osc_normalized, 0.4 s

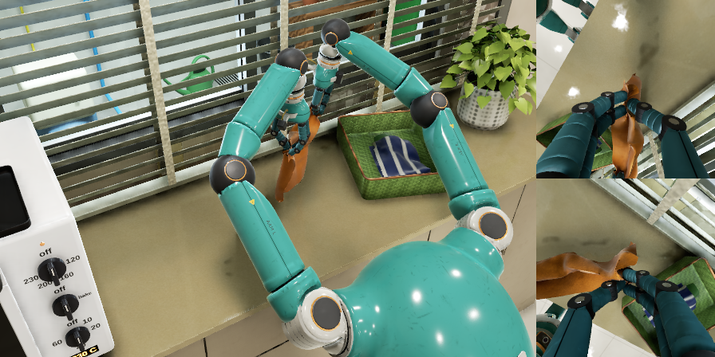R 624 -139 267, 16 7 -98, 58 -81 4, 0, tips 0 -9 146, 12 4 147, -12 3 146. L 501 23 269, 4 -4 -100, 79 61 1, 0, tips 0 11 146, 12 -5 147, -12 -4 147. Base. Camera -439 632 1055, 68 -39 -62, -51 -86 -1

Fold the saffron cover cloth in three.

[0.034, 0.167, 0.212, -0.011, -0.165, 0.423, 0.99, 0.000, 0.000, 0.000, 0.000, 0.000, 0.000, 0.000, 0.000, 0.000, -0.167, -0.065, 0.210, -0.054, -0.007, 0.398, 1.00, 0.000, 0.000, 0.000, 0.000, 0.000, 0.000, 0.000, 0.000, 0.000, 0.000, 0.000, 0.000]
